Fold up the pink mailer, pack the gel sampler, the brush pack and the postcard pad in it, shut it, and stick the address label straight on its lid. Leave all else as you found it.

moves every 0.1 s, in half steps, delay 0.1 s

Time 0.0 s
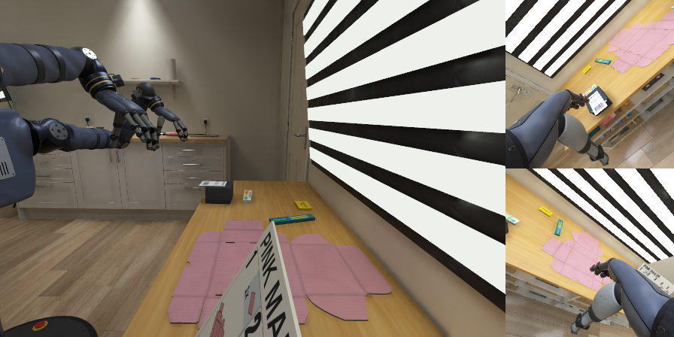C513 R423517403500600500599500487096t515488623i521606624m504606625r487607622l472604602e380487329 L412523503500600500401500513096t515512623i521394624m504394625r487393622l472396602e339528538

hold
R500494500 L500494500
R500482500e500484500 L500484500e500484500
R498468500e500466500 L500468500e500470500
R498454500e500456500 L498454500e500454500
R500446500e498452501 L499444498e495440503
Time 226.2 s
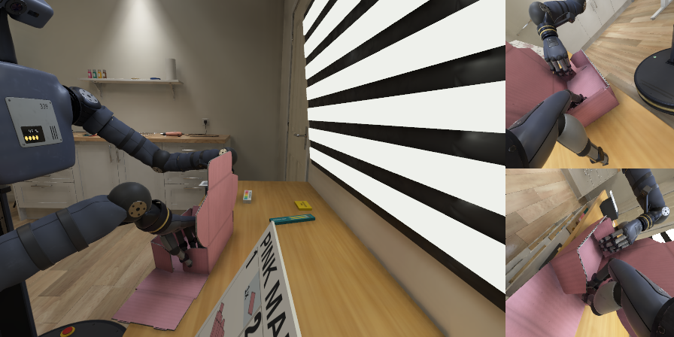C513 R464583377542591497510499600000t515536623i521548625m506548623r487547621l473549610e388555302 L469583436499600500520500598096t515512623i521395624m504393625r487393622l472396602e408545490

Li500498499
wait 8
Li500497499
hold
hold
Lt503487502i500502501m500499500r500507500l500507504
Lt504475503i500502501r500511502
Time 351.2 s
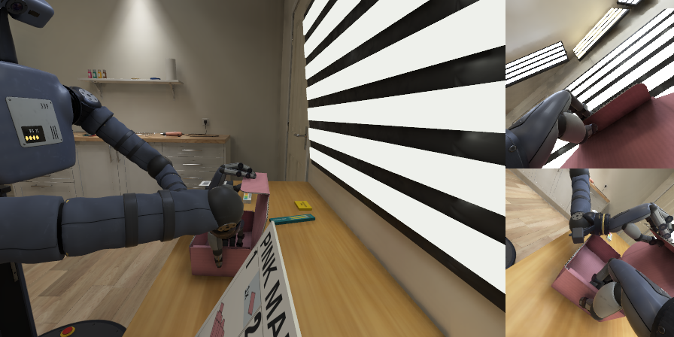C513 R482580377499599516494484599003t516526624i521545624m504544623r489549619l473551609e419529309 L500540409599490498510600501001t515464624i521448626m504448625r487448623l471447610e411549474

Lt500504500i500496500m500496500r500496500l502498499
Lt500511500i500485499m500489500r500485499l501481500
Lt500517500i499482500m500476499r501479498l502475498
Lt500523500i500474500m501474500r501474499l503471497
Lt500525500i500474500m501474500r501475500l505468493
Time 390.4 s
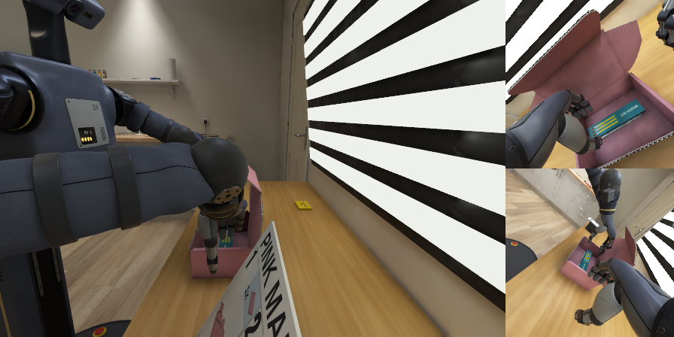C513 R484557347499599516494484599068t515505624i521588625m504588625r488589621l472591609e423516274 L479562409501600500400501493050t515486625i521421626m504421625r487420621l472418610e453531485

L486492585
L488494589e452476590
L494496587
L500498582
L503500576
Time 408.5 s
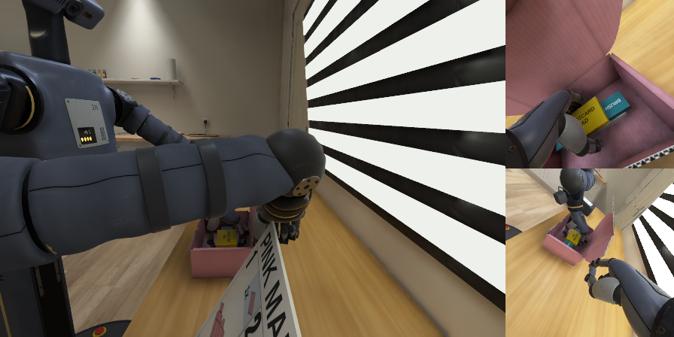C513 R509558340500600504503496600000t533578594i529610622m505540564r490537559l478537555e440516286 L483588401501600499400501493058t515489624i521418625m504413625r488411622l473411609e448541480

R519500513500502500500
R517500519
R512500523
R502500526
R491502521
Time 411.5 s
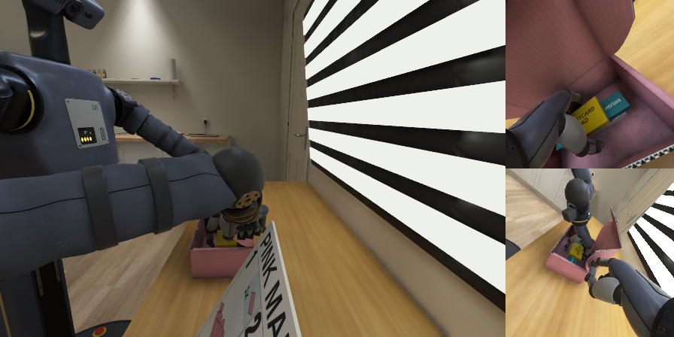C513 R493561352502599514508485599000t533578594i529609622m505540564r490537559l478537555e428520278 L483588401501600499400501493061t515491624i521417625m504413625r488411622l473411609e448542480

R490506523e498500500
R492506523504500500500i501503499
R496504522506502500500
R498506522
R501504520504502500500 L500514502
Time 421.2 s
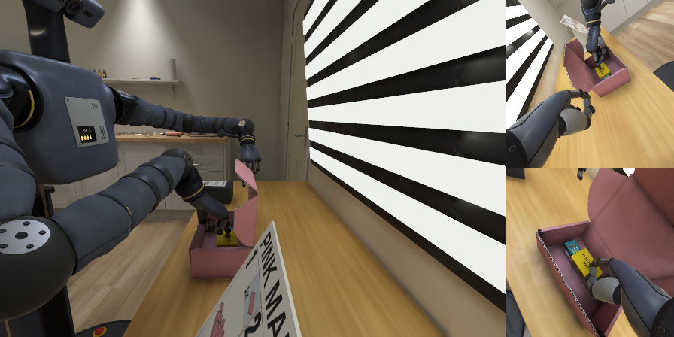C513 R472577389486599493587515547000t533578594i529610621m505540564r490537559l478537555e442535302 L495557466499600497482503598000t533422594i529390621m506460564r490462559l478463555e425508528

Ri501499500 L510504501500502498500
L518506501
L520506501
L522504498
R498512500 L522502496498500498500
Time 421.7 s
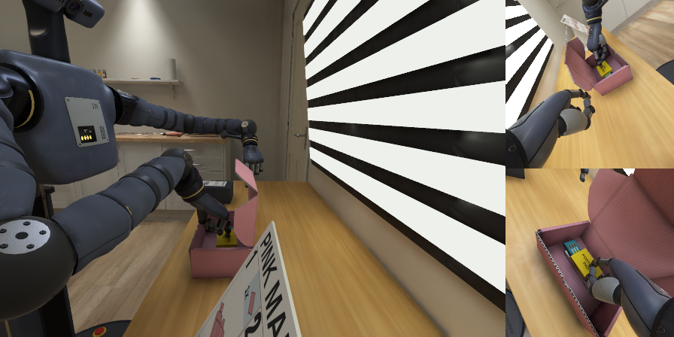C513 R472577389486599493587515547000t533578594i529610621m505540564r490537559l478537555e442535302 L498558466500600497483503599000t533422594i529390621m506460564r490462559l478463555e427509526

L524502494
R498510498 L523502488
R500510498 L523500482
L514500475
L502500474e512496495
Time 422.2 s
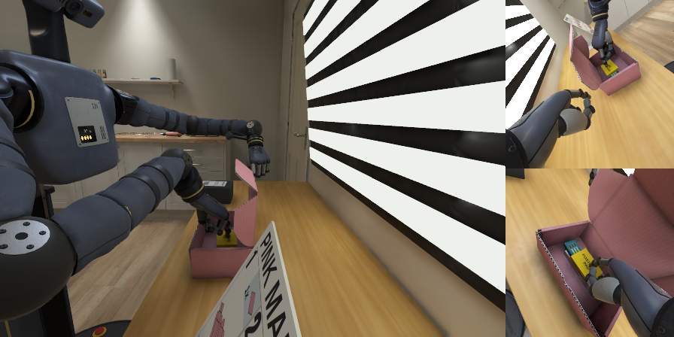C513 R472577389486599493587515547000t533578594i529610621m505540564r490537559l478537555e442535302 L504558462501600496483504598000t533422594i529390621m506460564r490462559l478463555e432510523

Ri500499501 L490500479
L483500489
L476502496496498500500
L474504500494498498500
L474506498
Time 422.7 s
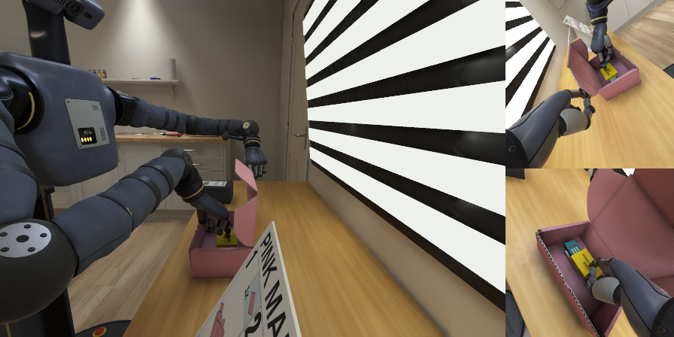C513 R472577389486599493587515547000t533578594i529610621m505540564r490537559l478537555e443536302 L499558458501600495482505598000t533422594i529390621m506460564r490462559l478463555e431509524

L476506496496498500500
L475508494496498500500
L477508494496500500500
L479508491496500500500
L483506491i501500500
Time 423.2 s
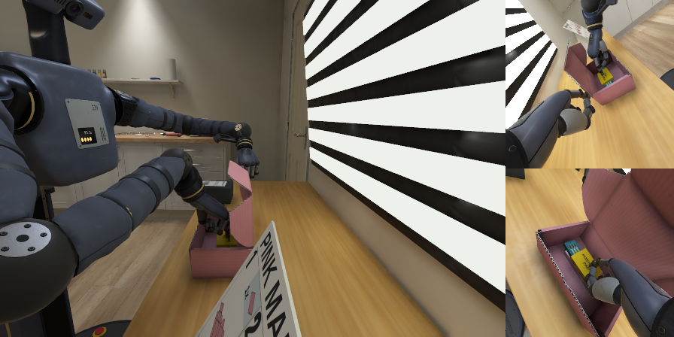C513 R472577389486599493587515548000t533578594i529610622m505540564r490537559l478537555e443536302 L493560457502600491481509598000t533422594i528390621m506460564r490462559l478463555e425510528

Ri501499500 L485506489498500498500i501499500
L487506489496500498500i502499500
L491504493
hold
hold
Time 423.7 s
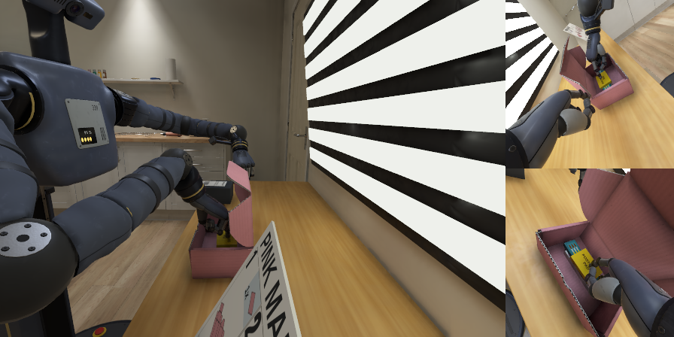C513 R472577389486599493587515547000t533578594i529610621m505540564r490537559l478537555e443536302 L489561455503599488480512597000t533422594i528391622m506460564r490462559l478463555e422510529

L499498492i503499499
L497496486500498502500
L493498480498498502500
L490500479i502497499
L488502477496500498500
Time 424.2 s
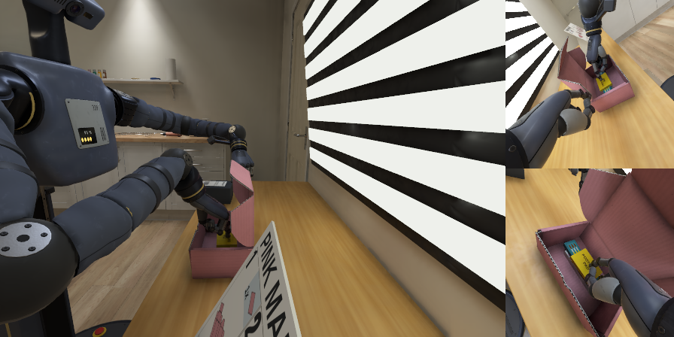C513 R472577389486599493587515547000t533578594i529610621m505540564r490537559l478537555e443536302 L488560451502599488479512597000t533422594i529392622m506460564r490462559l478463555e422510529

Ri500499501 L490502475494498498500i501496499
L492504476494498498500
L494504474494498498500i501496498
L496506476e504500498
L500506476496498500500
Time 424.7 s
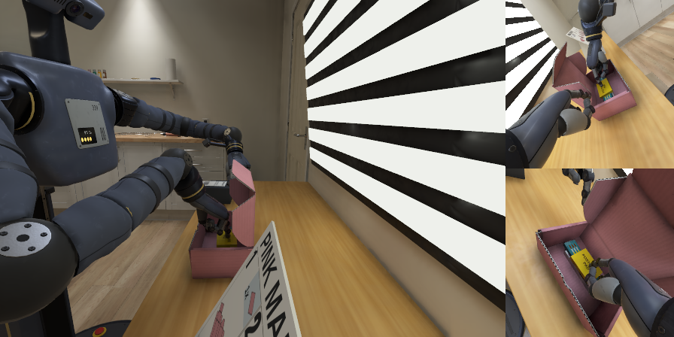C513 R472577389486599493587515547000t533578594i529610622m505540564r490537559l478537555e443536302 L485561445504599483477517596000t533422594i529390621m506460564r490462559l478463555e422511529

L502504478496498498500
R500512498 L503504482496498498500
Ri501500500 L503502490i500498499
hold
hold
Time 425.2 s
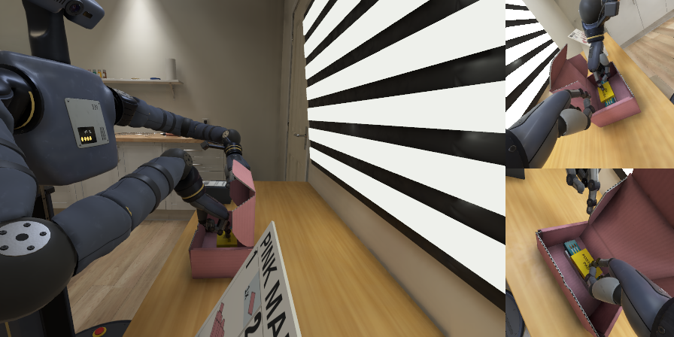C513 R472577389487599493587515548000t533578594i529610622m505540564r490537559l478537555e442535302 L485562441505598481476520595000t533422594i529390621m506460564r490462559l478463555e423512528

Li500498500
L502502502
L503500512i500498500
L504496524
Ri501500500 L506492534502500502500
L511488535504502502500
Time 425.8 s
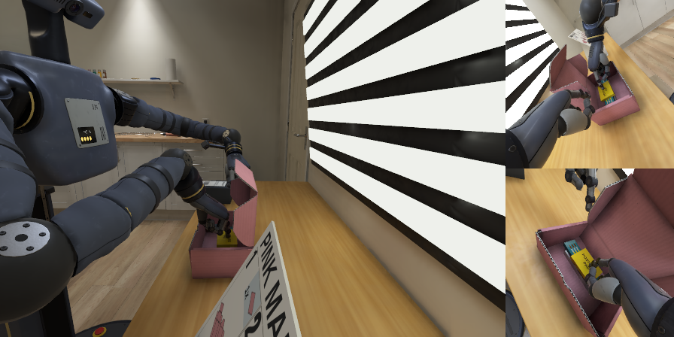C513 R472577389487599493587515547000t533578594i529610621m505540564r490537559l478537555e442536302 L486561443505598481476520595000t533422594i529389621m506460564r490462559l478463555e422512529

L516484533504502502500i499499499
Ri501499499 L522480528506502502500
L521476519504504502500
L521472509504504502500i500501500
Ri500498500 L516472503
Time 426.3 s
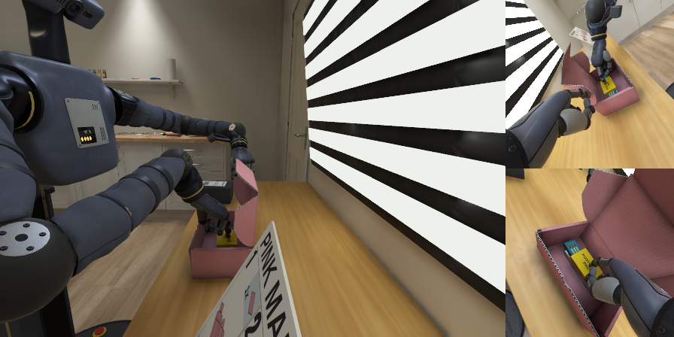C513 R473577389486599493587515547000t533578594i529610620m505540564r490537559l478537555e442536302 L490556451503599484478516596000t533422594i528388621m506460564r490462559l478463555e422510529

L512472501502502500500
Ri500497501 L506482500
Ri500498502
hold
R498512498i499497502
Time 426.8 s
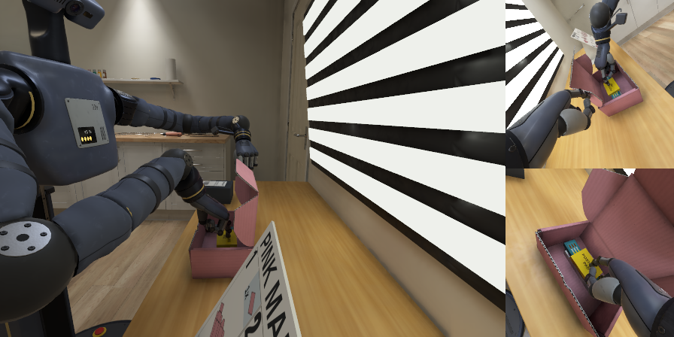C513 R473577389486599493587515547000t533578594i529610620m505540564r490537559l478537555e442536302 L492551452503599486480514597000t533422594i528390621m506460564r490462559l478463555e425508528

Li500501501
R498512498i500498501
L504502502
Li501500500
hold
L502502500
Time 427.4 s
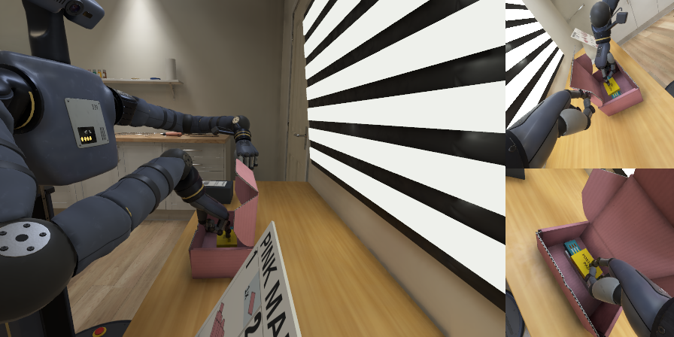C513 R472577390487599493587515548000t533578594i529610621m505540564r490537559l478537555e442536302 L492551452503599486480514597000t533422594i529391622m506460564r490462559l478463555e425508528

Ri500498502
hold
R500492500496500504500i501498501
R498476496494500506500i501496501
R496464494494498506500i500499500
R491458489496496504500i500502499
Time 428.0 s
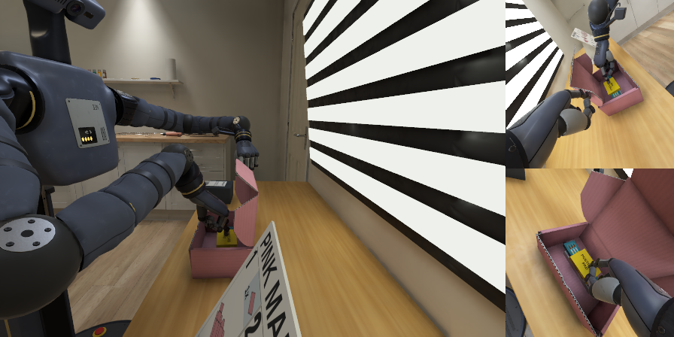C513 R472574389484598492586518547000t533578594i529607623m505540564r490537559l478537555e443535302 L493551452503599486480514597000t533422594i529391622m506460564r490462559l478463555e425508528

R488456475498492502500
R485460457502488498500
R488464441504486496500
R491470432504484496500
R497472432506480496500
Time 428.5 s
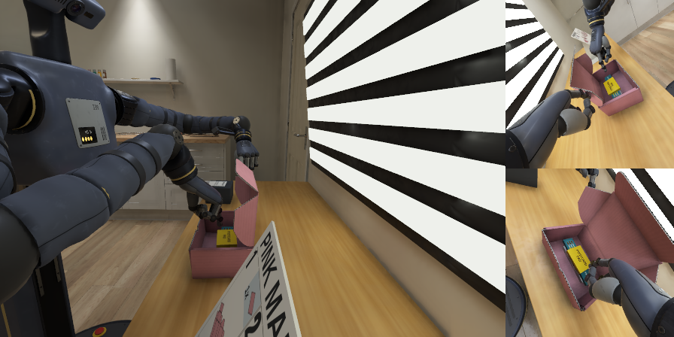C513 R469563379487599491581516556000t533578594i529610622m505540564r490537559l478537555e441528293 L493551452503599486480514597000t533422594i529391622m506460564r490462559l478463555e425508528

R503474436506474496500
R508478437506472494500
R512480439508472493500
R516482441508470495500
R518482445508470495500
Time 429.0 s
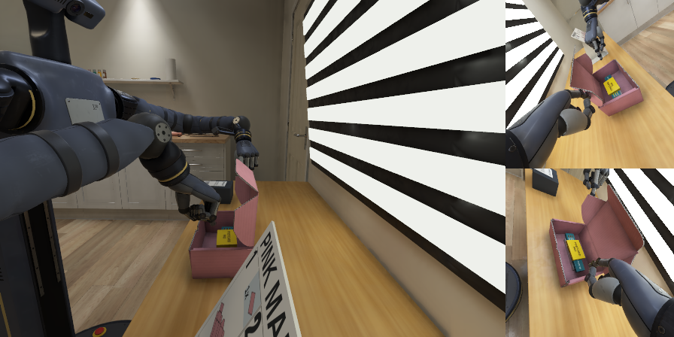C513 R471557361494600494566508575000t533578594i529610622m505540564r490537559l478537555e425517275 L492551452503599486480515597000t533422594i529391622m506460564r490462559l478463555e425508528

R522484448510472495500
R528484450510472495500
R533486454510470497500
R537490463508470497500
R540492473508472495500
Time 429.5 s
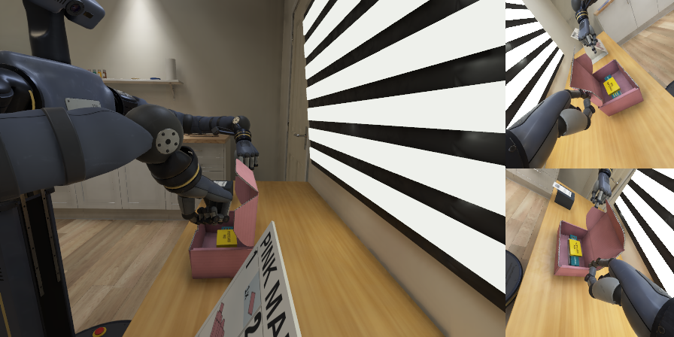C513 R478552348498600502544499590000t533578594i529610622m505540564r490537559l478537555e415510269 L492551452503599486480514597000t533422594i529391622m506460564r490462559l478463555e425508528

R543494487508474497500
R544496495508474499500e537512519
R548496499506474498500
R550496500506476498500
R546496505506480500500
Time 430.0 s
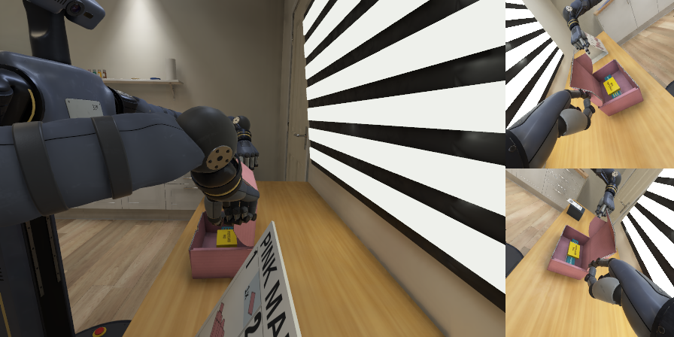C513 R490551346500600509520492598000t533578594i529610622m505540564r490537559l478537555e422513273 L492551452503599486480514597000t533422594i529391622m506460564r490462559l478463555e425509528

R541500515504484500500
R536502529502486500500
R526502530502490500500
hold
hold
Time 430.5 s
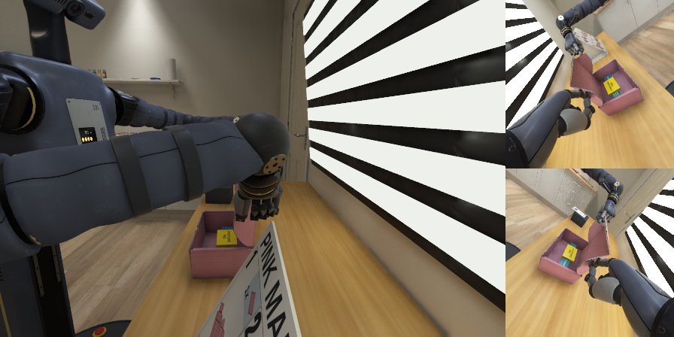C513 R500551351498599512507488599000t533578594i529610622m505540564r490537559l478537555e434517282 L493551452503599486480514597000t533422594i529391622m506460564r490462559l478463555e425508528

hold
R500500500
R500500502500500498500 L500500498
L500500494
R496500500502500496500 L499498490
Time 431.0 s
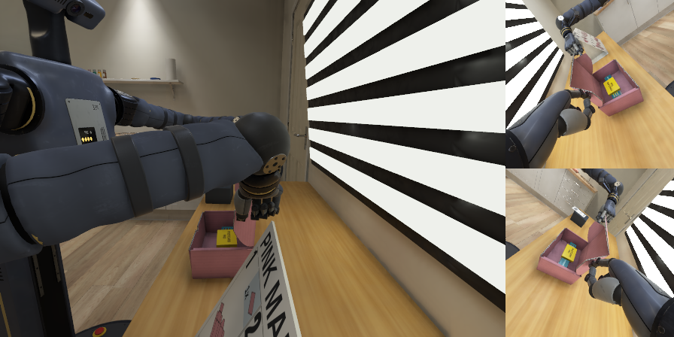C513 R500551351499599512507488599000t533578594i529610622m505540564r490537559l478537555e434517282 L492551451503599486480514597000t533422594i529391622m506460564r490462559l478463555e425509528

R494500502 L497498488502502500500
R492500505502500498500 L495498486i499499500
R491500509 L495498486i499499499
R489500511 L495498486
R491500513i500501499 L493498486i500498499
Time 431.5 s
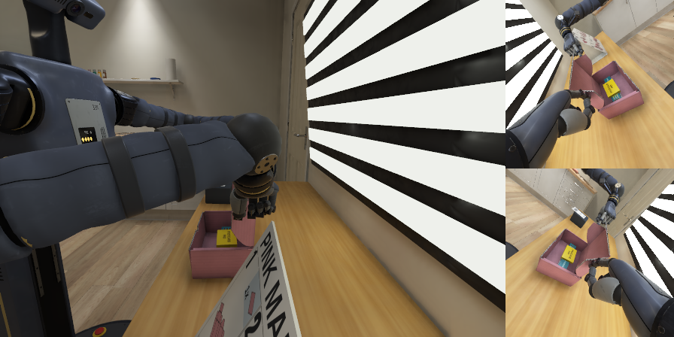C513 R498551353501599513507487599000t533578594i529609622m505540564r490537559l478537555e433517281 L492551448503599487480514597000t533422594i528392622m506460564r490462559l478463555e426509527

R493500515 L495500486
R495500514 L499500486
R495500514i500502499 L499500488i501498499
R497500512 L499500490i501497499
R499500508 L499500492
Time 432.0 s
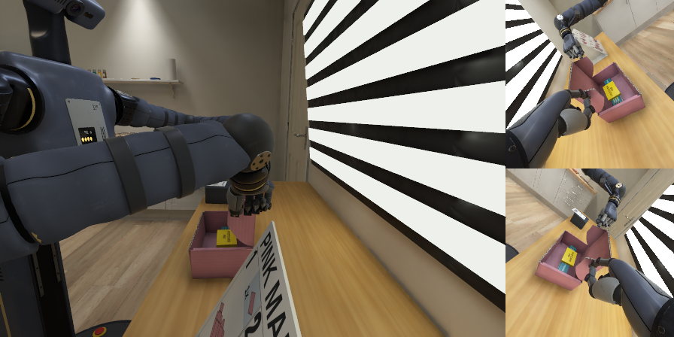C513 R496551356501599513507487599000t533578594i529609621m505540564r490537559l478537555e433518281 L491550445503599487480514597000t533422594i528391622m506460564r490462559l478463555e428509526

hold
hold
L500500498
hold
R498502502500502500500 L498500498i501497499
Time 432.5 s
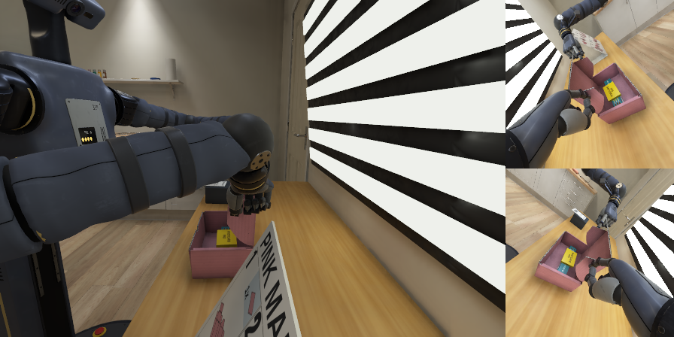C513 R496551357501599513507487599000t533578594i529609621m505540564r490537559l478537555e434518282 L491551444503599487480514597000t533422594i529391622m506460564r490462559l478463555e428509526

R494502502 L496502494498500502500
R488504503i499502500 L492504495
R486504501 L488504495
R484506499i500502500 L484506497
R484508499i501503499 L484508499
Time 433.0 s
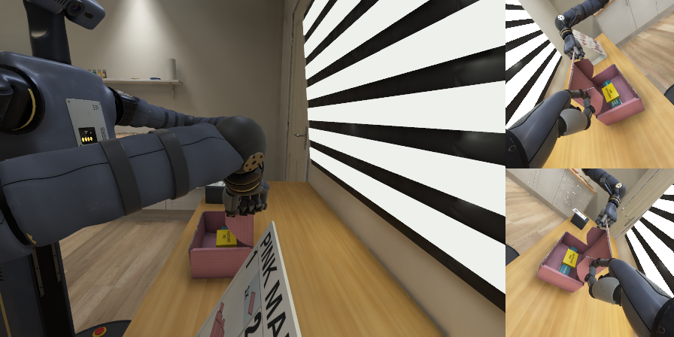C513 R494552357501599513508487599000t533578594i528609622m505540564r490537559l478537555e432518280 L488552443502599486480514597000t533422594i529390622m506460564r490462559l478463555e427510526

R484510499 L484510499
R484512499 L484510499
R484512499i501502499 L482512497
R484510499 L484512497
R486510499i502502499 L484510499
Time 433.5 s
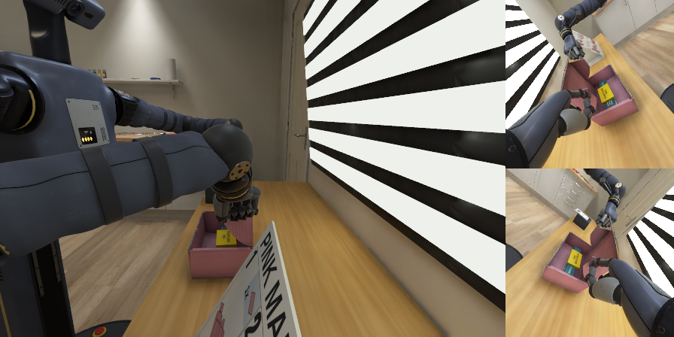C513 R490555357501599513508486599000t533578594i528610621m505540564r490537559l478537555e429519279 L484554443502599486480514597000t533422594i529390621m506460564r490462559l478463555e425510528

R488510499 L486510499
R490510499 L488510499
R490510501i501501500e491494493 L490510499
R492508501 L494508500i500499499
hold
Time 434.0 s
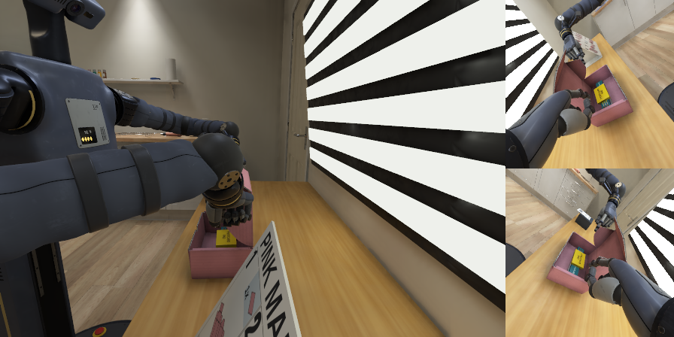C513 R487557357501599513508486599000t533578594i530611621m505540564r490537559l478537555e427519277 L481557443502599486480514597000t533422594i529389621m506460564r490462559l478463555e422510529

Ri499499500 Li500501500
hold
Ri499499500 Li500502501
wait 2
L498498500
hold
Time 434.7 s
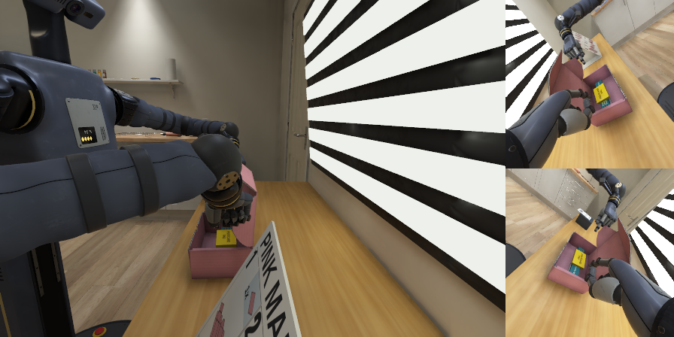C513 R487557357501599513508487599000t533578594i529610621m505540564r490537559l478537555e426518277 L481557443502599486480514597000t533422594i529390621m506460564r490462559l478463555e422510529

hold
hold
R499500492 L494492523498498502500
R499500486 L489484545494496504500
R499498482 L491480549488494507500
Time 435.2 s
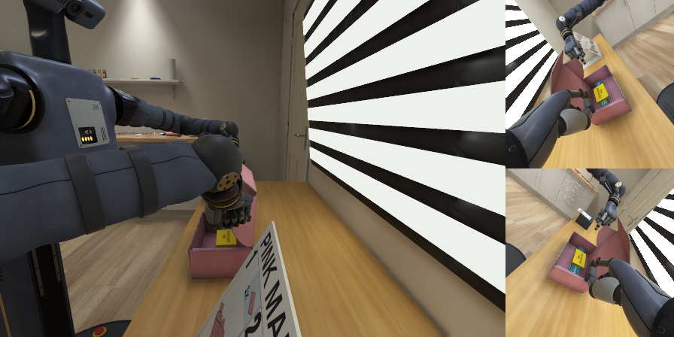C513 R487557356501599513508486599000t533578594i529610621m505540564r490537559l478537555e426518277 L480556446501599485479515597000t533422594i529390621m506460564r490462559l478463555e421510530

R499496480 L497480540485492509500
R501496480 L504480534483490511500
R503498480 L508480527479490514500
R503496480 L510478521477490516500
R501494480 L511480517475488516500
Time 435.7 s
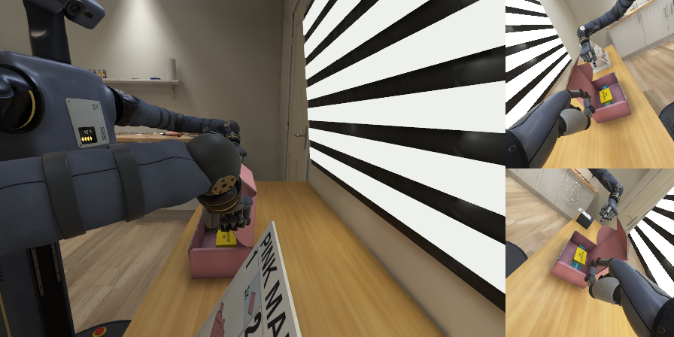C513 R487557351501599514508486599000t533578594i529610621m505540564r490537559l478537555e424517275 L480550455493595469469528591000t533422594i529390621m506460564r490462559l478463555e412507534

R504492478 L515480511473492514500
R508492477502500500500 L516482505471496512500e508508495
R515490481 L520482499469500510500
R519492485 L522484494469500508500
R519492491 L523486488469500508500
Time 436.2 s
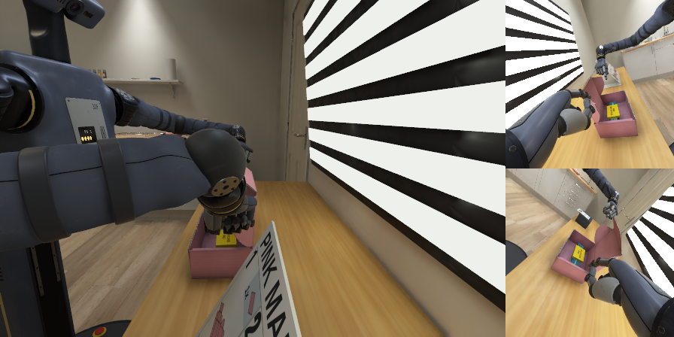C513 R489554345501599514508485599000t533578594i529610621m505540564r490537559l478537555e422516274 L484544456484582445461546580000t533422594i529390621m506460564r490462559l478463555e413509533

R520492497 L525486484471500508500
R518492503 L526488478473502508500e526544476
R518494505 L528488474473502508500
R519496507 L526490472473500508500e526552468
R517496509 L526490470476500508500e522554464
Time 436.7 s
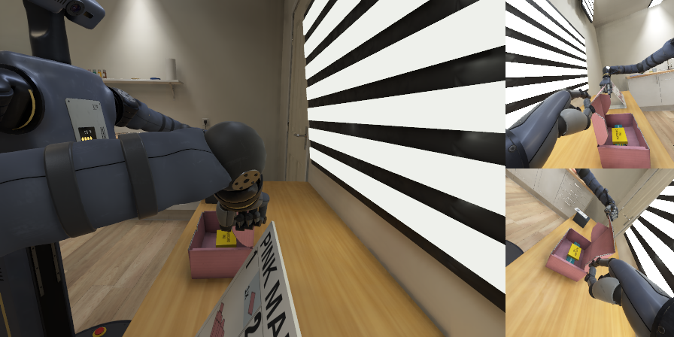C513 R494553345501599514508485599000t533578594i529610621m505540564r490537559l478537555e426516276 L491540449478562425457563565000t533422594i529390621m506460564r490462559l478463555e419519527

R515496511 L524494468478500506500
R513496511 L520494470482500505500e518544467
R508498505 L513498483488500503500
hold
hold
